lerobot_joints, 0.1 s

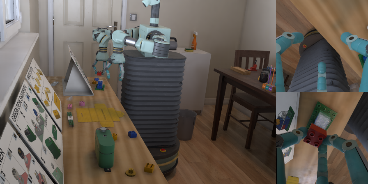R joints 86 1 -89 100 -131 111 72, 398 92 107, 2 1 -100, -99 16 -2, 19, tips 0 -36 147, 4 5 145, -7 6 147. L joints 89 82 -83 129 -125 117 2, 331 395 156, 0 0 -100, 99 -11 0, 76, tips 0 46 147, 39 -23 147, -40 -23 146. Torso joints 255. Base. Camera 568 2140 598, -20 -94 -29, -98 19 7
{"right_j1.pos": 86.1, "right_j2.pos": 0.7, "right_j3.pos": -89.2, "right_j4.pos": 99.9, "right_j5.pos": -131.1, "right_j6.pos": 111.1, "right_j7.pos": 72.3, "right_grip.pos": 13, "right_thumb_x.pos": 0.0, "right_thumb_y.pos": -36.2, "right_thumb_z.pos": 146.8, "right_index_x.pos": 4.4, "right_index_y.pos": 5.2, "right_index_z.pos": 145.1, "right_middle_x.pos": -6.8, "right_middle_y.pos": 5.6, "right_middle_z.pos": 146.6, "left_j1.pos": 89.1, "left_j2.pos": 82.4, "left_j3.pos": -82.6, "left_j4.pos": 129.4, "left_j5.pos": -125.5, "left_j6.pos": 117.1, "left_j7.pos": 1.5, "left_grip.pos": 53, "left_thumb_x.pos": 0.0, "left_thumb_y.pos": 46.2, "left_thumb_z.pos": 146.7, "left_index_x.pos": 39.3, "left_index_y.pos": -22.7, "left_index_z.pos": 147.0, "left_middle_x.pos": -39.9, "left_middle_y.pos": -23.0, "left_middle_z.pos": 146.3, "t1.pos": 254.6, "forward.pos": 0.0, "left.pos": 0.0, "turn_left.pos": 0.0}

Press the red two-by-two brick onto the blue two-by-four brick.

{"right_j1.pos": 84.1, "right_j2.pos": -5.1, "right_j3.pos": -90.6, "right_j4.pos": 92.7, "right_j5.pos": -132.3, "right_j6.pos": 108.6, "right_j7.pos": 71.3, "right_grip.pos": 3, "right_thumb_x.pos": 1.0, "right_thumb_y.pos": -18.5, "right_thumb_z.pos": 141.2, "right_index_x.pos": -8.1, "right_index_y.pos": -4.8, "right_index_z.pos": 135.5, "right_middle_x.pos": 7.3, "right_middle_y.pos": -8.1, "right_middle_z.pos": 135.6, "left_j1.pos": 89.1, "left_j2.pos": 82.4, "left_j3.pos": -82.6, "left_j4.pos": 129.5, "left_j5.pos": -125.4, "left_j6.pos": 117.1, "left_j7.pos": 1.6, "left_grip.pos": 54, "left_thumb_x.pos": 0.0, "left_thumb_y.pos": 45.7, "left_thumb_z.pos": 146.7, "left_index_x.pos": 39.5, "left_index_y.pos": -23.0, "left_index_z.pos": 147.0, "left_middle_x.pos": -39.3, "left_middle_y.pos": -22.5, "left_middle_z.pos": 147.0, "t1.pos": 254.6, "forward.pos": 0.0, "left.pos": -0.1, "turn_left.pos": 0.0}
